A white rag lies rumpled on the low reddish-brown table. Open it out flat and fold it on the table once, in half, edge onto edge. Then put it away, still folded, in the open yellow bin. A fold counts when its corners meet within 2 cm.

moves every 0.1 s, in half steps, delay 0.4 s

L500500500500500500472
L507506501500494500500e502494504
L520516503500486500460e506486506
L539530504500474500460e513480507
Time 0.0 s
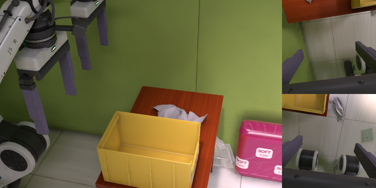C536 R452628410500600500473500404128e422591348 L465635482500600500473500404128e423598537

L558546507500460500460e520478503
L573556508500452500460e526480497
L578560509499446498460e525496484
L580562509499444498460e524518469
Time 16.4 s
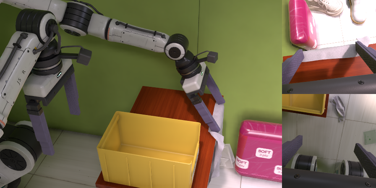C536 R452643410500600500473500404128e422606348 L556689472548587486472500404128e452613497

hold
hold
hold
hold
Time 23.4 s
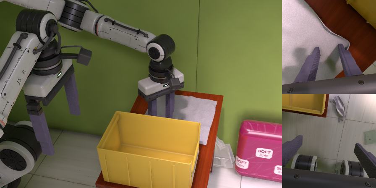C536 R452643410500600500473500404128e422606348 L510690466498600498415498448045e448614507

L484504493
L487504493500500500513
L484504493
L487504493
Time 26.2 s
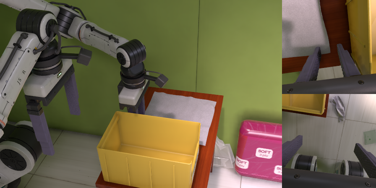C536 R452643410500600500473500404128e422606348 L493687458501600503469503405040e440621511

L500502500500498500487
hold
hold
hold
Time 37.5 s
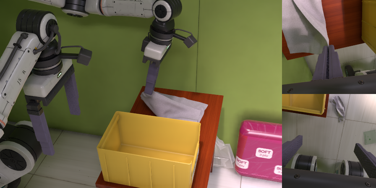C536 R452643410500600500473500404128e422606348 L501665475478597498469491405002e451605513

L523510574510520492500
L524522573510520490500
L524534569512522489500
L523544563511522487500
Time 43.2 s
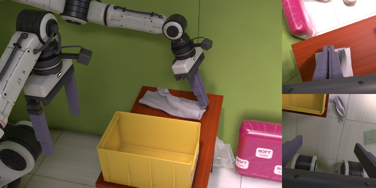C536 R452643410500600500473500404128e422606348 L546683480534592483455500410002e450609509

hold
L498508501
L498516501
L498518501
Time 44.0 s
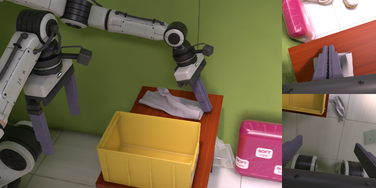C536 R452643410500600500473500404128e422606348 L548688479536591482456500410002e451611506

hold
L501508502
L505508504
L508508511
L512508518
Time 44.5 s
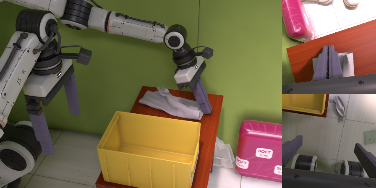C536 R452643410500600500473500404128e422606348 L548689479537591482456500410002e451611504

L511508524
L509508525
L508508527
L508508527
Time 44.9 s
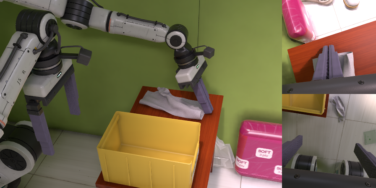C536 R452643410500600500473500404128e422606348 L549689479537591482456500410002e452610503

L506508524
L503508519
L500508512
hold
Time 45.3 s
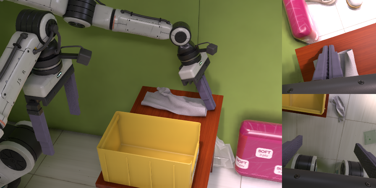C536 R452643410500600500473500404128e422606348 L551689483537591482456499410002e455607500

hold
L498502505502498499507
L497496506503496501524
L499488510501484502500
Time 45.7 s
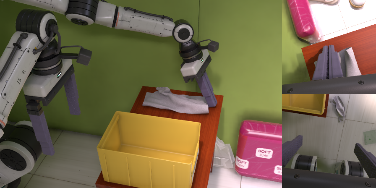C536 R452643410500600500473500404128e422606348 L553689487537591482456499410002e457604496

L501482515500472500533
L503488521500462500500
L505494525500456500500
L504498520500462500500
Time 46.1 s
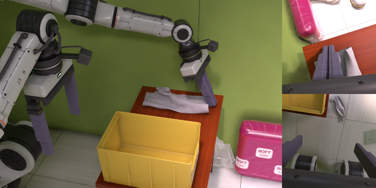C536 R452643410500600500473500404128e422606348 L553689488537591483457500410002e456605499

L503498514500474500500
L501498506499486498500
L501500502
L500502500500500500500
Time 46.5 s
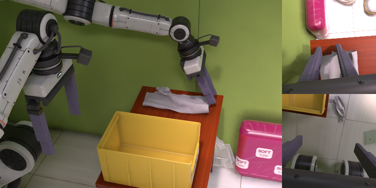C536 R452643410500600500473500404128e422606348 L554686492540591494484500401035e454607503

hold
L500500500
L499504503500492500500
L500510504500484500500
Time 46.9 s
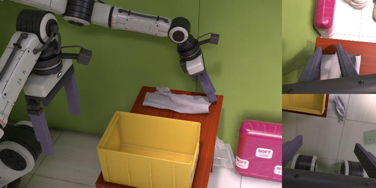C536 R452643410500600500473500404128e422606348 L554686494541591499497500400035e453608504

L500516504500486500500
L499514503500490500500
L498512501500494500500
L498508501
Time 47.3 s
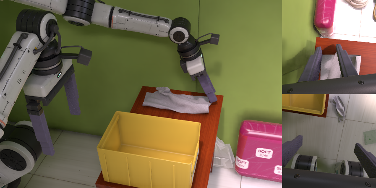C536 R452643410500600500473500404128e422606348 L554687494541591500499500400035e453608503

L498506501500500500497
hold
hold
hold
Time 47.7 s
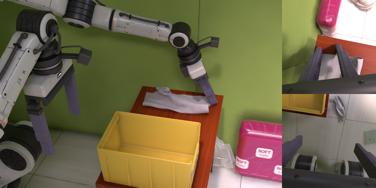C536 R452643410500600500473500404128e422606348 L554689495541591503507500400035e454608501

hold
hold
L499506503501498502493
L499506503501496502490
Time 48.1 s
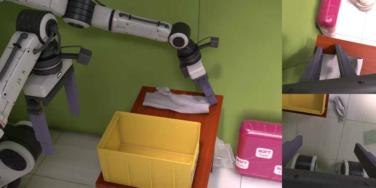C536 R452643410500600500473500404128e422606348 L554689495541591503507499400032e454608501

L498506501501496502492
L496506502500494500490
L496506502500490500500
L497506504501488502494
L496506502501484502500
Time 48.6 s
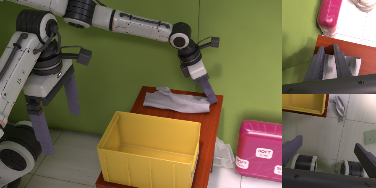C536 R452643410500600500473500404128e422606348 L554689495541591503509500400017e454608500

L496506502501484502500
L496506502503490501500
hold
L496506502500500500500
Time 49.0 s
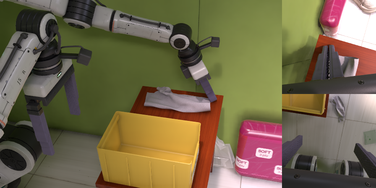C536 R452643410500600500473500404128e422606348 L554689495540591506517499401003e455608499

hold
hold
L498504501
L496502502
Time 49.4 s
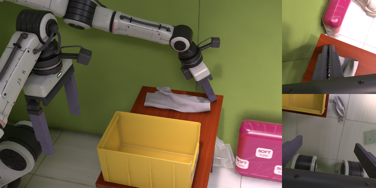C536 R452643410500600500473500404128e422606348 L554689495540591510523500403003e455608498

L496498502
L498496501501500502509
hold
hold
hold
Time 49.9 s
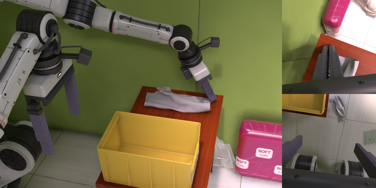C536 R452643410500600500473500404128e422606348 L554689496540591509523500403003e455608498

L500498500
L500488500e501494513
L500478500498502501500
L495478496496516500500
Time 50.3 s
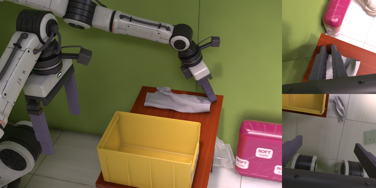C536 R452643410500600500473500404128e422606348 L554689496539591510523500403012e455608498

L490486494493532499497
L484496493493544499500
L484500491491548500500
L486502492491544500500
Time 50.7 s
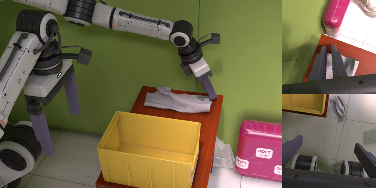C536 R452643410500600500473500404128e422606348 L554686496539591509522500403012e455607501

L489502492493534499500
L494500497496520500500
hold
hold
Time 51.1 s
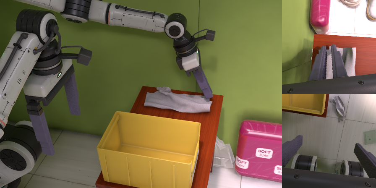C536 R452643410500600500473500404128e422606348 L551685494540591492492495400012e451608510

hold
hold
hold
L501486497500500500506
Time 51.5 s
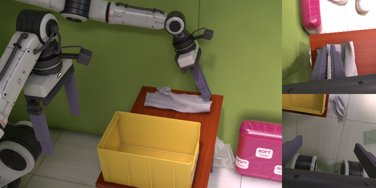C536 R452643410500600500473500404128e422606348 L549685493538591482476491403008e450608511

L502474495502502499528
L505476488504510498500
L505486477504516500540
L508494468506520499525
L510500469508520498500
L508510477505516497500
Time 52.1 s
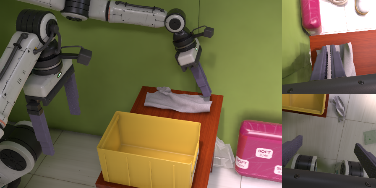C536 R452643410500600500473500404128e422606348 L549683493538591482476491403008e450608512

L504520486502510499500
L501530493
L501534497
L500532500
